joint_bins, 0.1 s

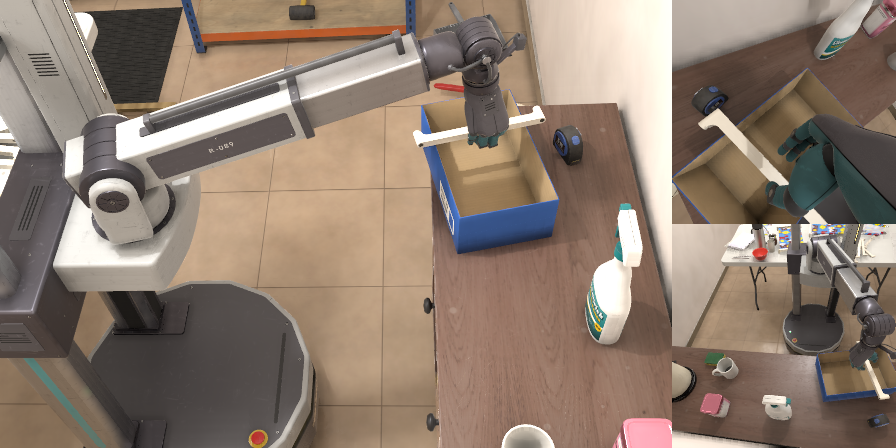R joints -13 100 193 -1 -94 81, 721 189 166, -14 57 -81, 35 -74 -58, 38, tips 15 21 122, 21 74 123, 4 74 123, -13 75 119, -28 76 107. Torso joints 577. Camera 582 -917 1278, -10 61 -79, 99 5 -9

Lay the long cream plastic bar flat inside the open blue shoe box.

133 127 128 143 129 126 105 128 128 128 128 128 128 128 128 128 128 128 128 128 128 128 128
